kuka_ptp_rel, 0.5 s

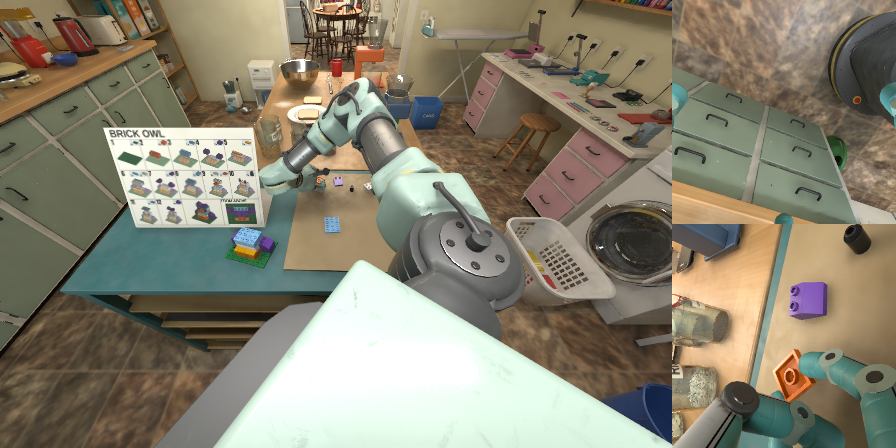R joints 96 48 -135 92 -164 109 107, 502 -552 919, 8 -82 -56, -7 56 -83, 36, tips 0 28 103, 15 12 146, -28 12 151. L joints 104 80 -85 118 -128 133 -100, 359 428 1095, 0 0 -100, 0 -100 0, 142, tips 0 82 147, 71 -41 147, -71 -41 147. Torso joints 407. Base. Head -54 50. Camera 71 -62 1437, 38 -52 -77, -81 -59 0

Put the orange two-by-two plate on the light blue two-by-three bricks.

R: PTP_REL {A1 4.64, A2 -1.87, A3 -4.88, A4 1.30, A5 3.93, A6 -0.25, A7 -14.26}
R: GRIP(20.4)
L: PTP_REL {A1 -0.01, A2 -0.04, A3 -0.01, A4 -0.06, A5 -0.01, A6 -0.01, A7 -0.01}
